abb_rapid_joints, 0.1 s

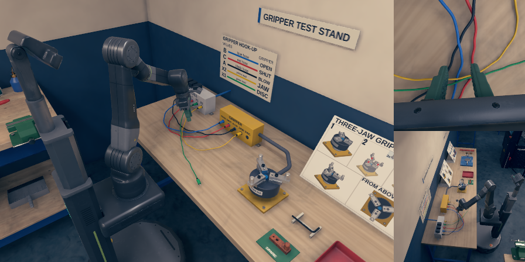R joints -29 20 101 -13 56 77, 470 103 973, 15 -13 -98, -66 -75 0, 34. Torso joints 405. Base. Camera -210 -913 1764, 47 66 -59, 81 -59 -2
MoveAbsJ [-28.6,20.0,100.6,-13.3,55.8,77.4], vmax, fine, tool0;
g_MoveTo 33.5;
Set_torso [405.0];
Set_base [0.0,0.0,0.0];

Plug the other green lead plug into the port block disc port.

MoveAbsJ [-25.8,17.5,104.2,-13.8,56.3,82.4], vmax, fine, tool0;
Set_base [0.2,0.0,0.0];
